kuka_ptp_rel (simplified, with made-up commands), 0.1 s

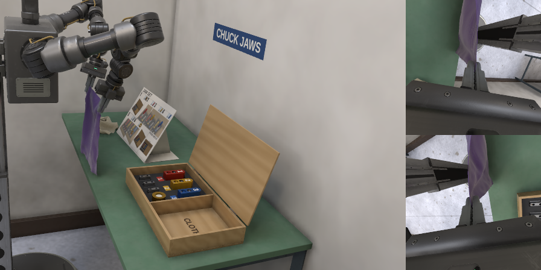R joints 116 24 -119 136 -43 18 -68, 306 -114 318, -32 22 -92, 95 2 -32, 2. L joints 114 37 -116 141 -51 18 -73, 301 172 319, -30 -23 -92, -95 -1 31, 2. Torso joints 923. Base. Camera -34 -1774 880, 42 84 -35, 91 -40 12

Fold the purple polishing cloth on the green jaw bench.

R: PTP_REL {A1 -1.28, A2 -0.12, A3 -0.55, A4 -0.34, A5 -0.11, A6 -0.80, A7 -0.86}
R: GRIP(0.0)
L: PTP_REL {A1 -1.33, A2 -0.49, A3 -0.46, A4 -0.58, A5 -0.15, A6 -0.64, A7 -0.51}
L: GRIP(0.4)
